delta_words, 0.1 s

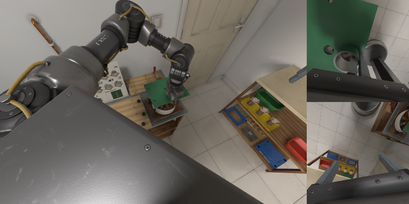R 526 279 225, 0 100 0, -85 0 53, 110. L 117 570 372, 0 100 -1, 39 -1 -92, 6. Base. Head 32 59. Camera 815, 0 86 51, 100 0 0

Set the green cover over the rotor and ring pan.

R right 0 L down 11 away 1 tipaway 1 ccw 1 tipleft 1 close 5 B500500500 E500500
